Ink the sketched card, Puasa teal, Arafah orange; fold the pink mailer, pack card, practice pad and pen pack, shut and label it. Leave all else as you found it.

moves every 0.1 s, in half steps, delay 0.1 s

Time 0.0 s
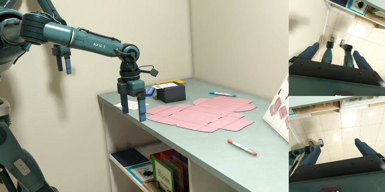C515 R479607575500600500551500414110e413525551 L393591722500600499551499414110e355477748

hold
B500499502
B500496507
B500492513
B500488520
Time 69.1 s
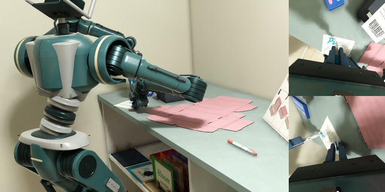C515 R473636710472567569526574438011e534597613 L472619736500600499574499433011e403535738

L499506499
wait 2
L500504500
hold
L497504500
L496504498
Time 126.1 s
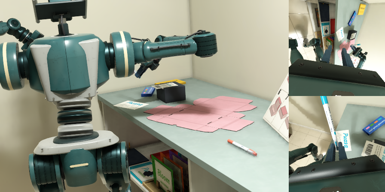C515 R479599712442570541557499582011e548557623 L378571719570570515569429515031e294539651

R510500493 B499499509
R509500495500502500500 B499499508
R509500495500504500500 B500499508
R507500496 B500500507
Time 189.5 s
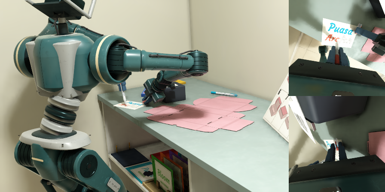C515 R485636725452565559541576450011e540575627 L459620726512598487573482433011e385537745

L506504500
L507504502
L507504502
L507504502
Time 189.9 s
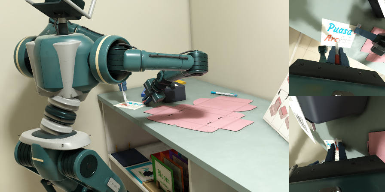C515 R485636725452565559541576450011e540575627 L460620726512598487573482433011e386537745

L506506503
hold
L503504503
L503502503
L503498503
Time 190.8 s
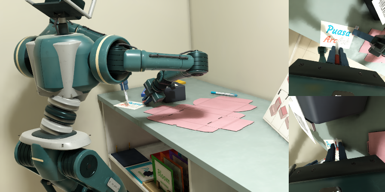C515 R485636725452565559541576450011e540575627 L463619727513598487572482434011e387537745

L507502504
L501504501
hold
hold
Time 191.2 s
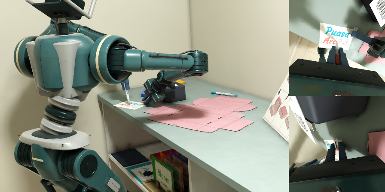C515 R485636725452565559541576450011e540575627 L463620728513598487572482434011e387538745

hold
L501502501
L501504501
L501504499
L500504500
L500504500
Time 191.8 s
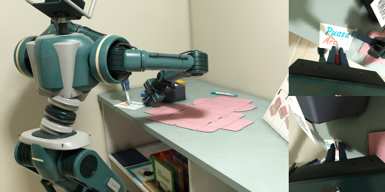C515 R485636725452565559541576450011e540575627 L463620728513598487573482434011e388538745

hold
hold
L497504500
L496504498
L493504498
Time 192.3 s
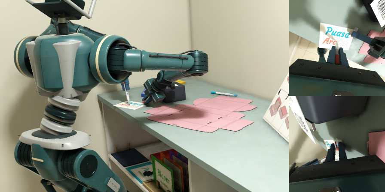C515 R485636725452565559541576450011e540575627 L463620728514598487572481434011e387538745

Le502494496
L494504497
L494504497
L494504497
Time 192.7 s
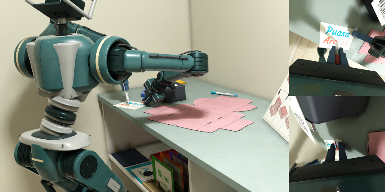C515 R485636725452565559541576450011e540576627 L463620727514598487572481434011e387537744

L493504498
L493504498
L494504497
L494504497
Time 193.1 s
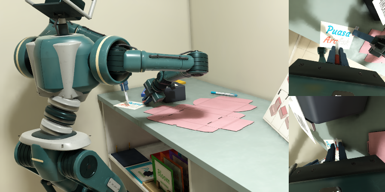C515 R485636725452565559541576450011e540576627 L462620727514598487572481434011e386537744

L493504496
hold
L494504497
L494504497
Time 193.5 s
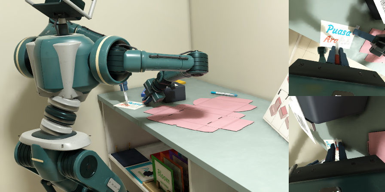C515 R485636725452565559541576450011e540576627 L461620726514598487572481434011e386537744

L494504497
L494504497
L496504496
L496504496
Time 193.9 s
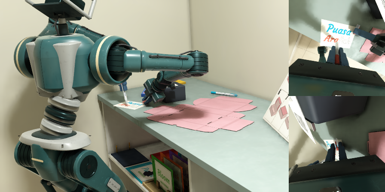C515 R485636725452565559541576450011e540576627 L460620726514598487572481434011e385536744

L496504496
L497504494
L499504493
L500504494
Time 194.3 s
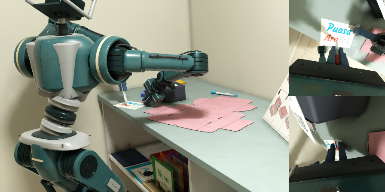C515 R485636725452565559541576450011e540576627 L460620725513598488573482434011e385536744

L503506494
L504506496
hold
hold
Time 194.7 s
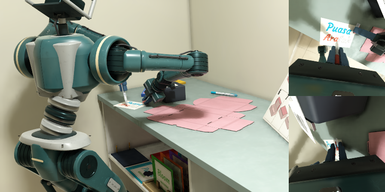C515 R485636725452565559541576450011e540576627 L461620725512598488573482434011e386536744

L503502497
L503498497
L504496499
L507494502
L517496503
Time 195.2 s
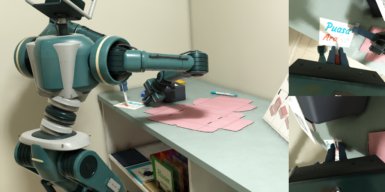C515 R485636725452565559541576450011e540576627 L461620724513598487572482434011e387536744

L524500505
L525500503
L525500503
L520500503
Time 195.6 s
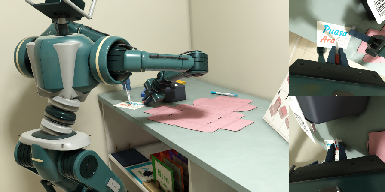C515 R485636725452565559541576450011e540576627 L466619725513598487572482434011e391537743

L513500502
L506502500
L503504500
hold
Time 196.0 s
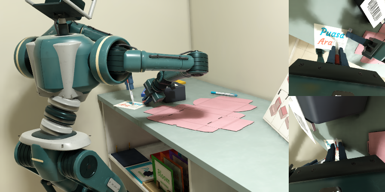C515 R485636725452565559541576450011e540576627 L469620725513598487572482434011e393538743

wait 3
R501506499
R501508499
hold
R501508499
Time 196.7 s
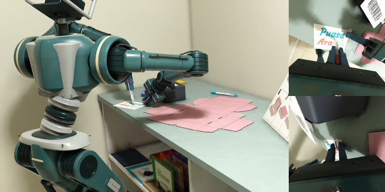C515 R485636725452565559541576450011e540576627 L469620725513598487572482434011e393538743

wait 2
L499502501
L497504503
L497506503
hold
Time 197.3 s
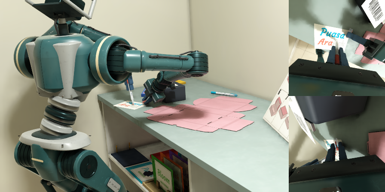C515 R485636725452565559541576450011e540576627 L468620726513598487572482434011e392538743

L500504500
hold
L501504499
hold
L503504500
L506504500
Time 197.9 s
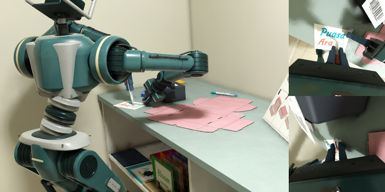C515 R485636725452565559541576450011e540576627 L468620726513598487572482434011e392538743

hold
L506504503
L504504504
L504504507
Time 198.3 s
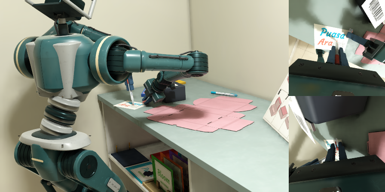C515 R485636725452565560541576450011e540576627 L469620726512598487572482433011e393539743

hold
L500504506
L500504506
L497504506
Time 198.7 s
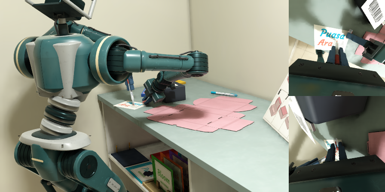C515 R485636725452565560541576450011e540576627 L469620727513598486572481434011e392539744

hold
L496504504
L494504503e503492497
hold
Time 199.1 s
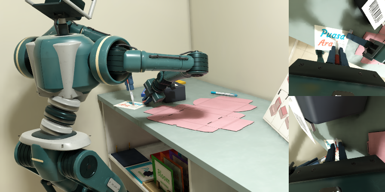C515 R485636725452565560541576450011e540576627 L468620727514598486572481434011e392539744

L494504500
hold
hold
L497504500
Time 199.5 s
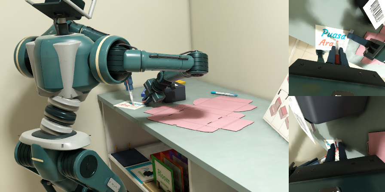C515 R485636725452565560541576450011e540576627 L468620727514598487572481434011e391538744

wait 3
L497504500
L496504498
L494504500
L496504498
L496504498
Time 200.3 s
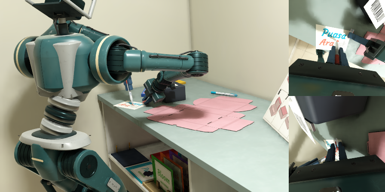C515 R485636725452565560541576450011e540576627 L467620727514598487572481434011e391538744

L494504497
hold
L496504498
L494504497
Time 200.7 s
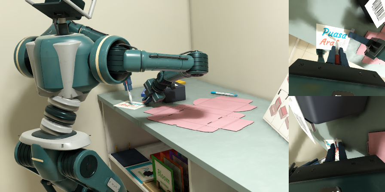C515 R485636725452565559541576450011e540576627 L466620727514598487572481434011e390538744

hold
L494504497
L494504497
L496504496
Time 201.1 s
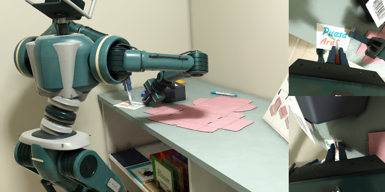C515 R485636725452565559541576450011e540576627 L466620726514598487572481434011e390537744

L497504497
L496504498
L496504498
hold
